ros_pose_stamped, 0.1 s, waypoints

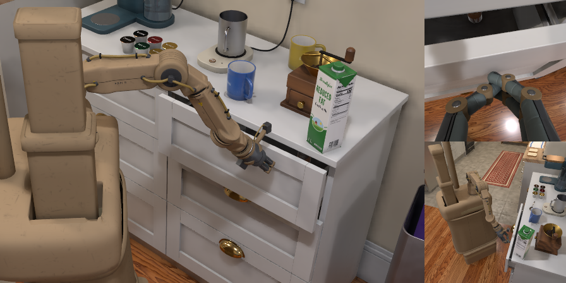R 115 -493 731, 34 -59 -73, -82 -57 8, 0, tips 0 0 120, 10 -2 121, -10 -1 121. Camera -1171 -133 1738, 81 -13 -58, -12 -99 5
pose: {position: {x: 0.1153, y: -0.4933, z: 0.7306}, orientation: {x: 0.830, y: -0.419, z: 0.307, w: 0.202}}
gripper: {position: 0.0000}
thumb: {thumb_x: 0.0000, thumb_y: 0.0005, thumb_z: 0.1195}
index: {index_x: 0.0097, index_y: -0.0016, index_z: 0.1212}
middle: {middle_x: -0.0097, middle_y: -0.0014, middle_z: 0.1211}

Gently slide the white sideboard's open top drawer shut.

pose: {position: {x: 0.1248, y: -0.5028, z: 0.7308}, orientation: {x: 0.825, y: -0.423, z: 0.311, w: 0.212}}
thumb: {thumb_x: 0.0000, thumb_y: 0.0124, thumb_z: 0.1115}
index: {index_x: 0.0097, index_y: -0.0113, index_z: 0.1161}
middle: {middle_x: -0.0097, middle_y: -0.0102, middle_z: 0.1164}
